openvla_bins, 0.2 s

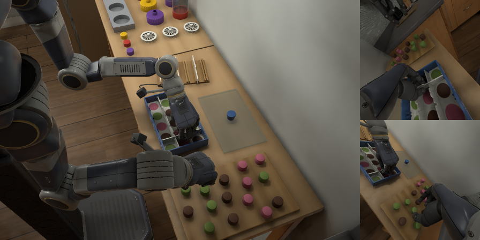R 33 152 753, 0 61 79, 77 -50 39, 18, tips 15 24 124, 15 70 125, 6 43 74, -10 40 66, -21 39 60. L 7 49 1000, 5 61 79, -44 -69 57, 1, tips 15 -38 125, 24 -53 126, 6 -55 125, -10 -40 64, -22 -39 58. Base. Camera 852, 0 -61 -79

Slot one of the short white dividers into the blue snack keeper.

128 128 128 128 128 128 48 128 128 128 128 128 128 128 128 128 128 128 128 128 128 128 128 130 130 128 128 128 0 128 128 128 128 128 128 128 128 128 128 128 128 128 128 128 128 128 128
